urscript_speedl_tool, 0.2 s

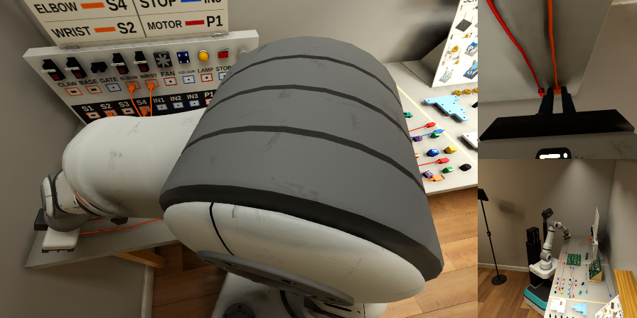R -406 473 107, -61 79 -12, 19 0 -98, 15. Base. Head 21 56. Camera 497, 0 83 56, 100 0 0

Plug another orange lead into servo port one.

speedl(in_tool([-0.053, -0.007, -0.192, 0.03, 0.00, 0.00]), a=5)
rq_move(255)
set_base([0.000, 0.000, 0.00])
set_head([0.00, 0.00])
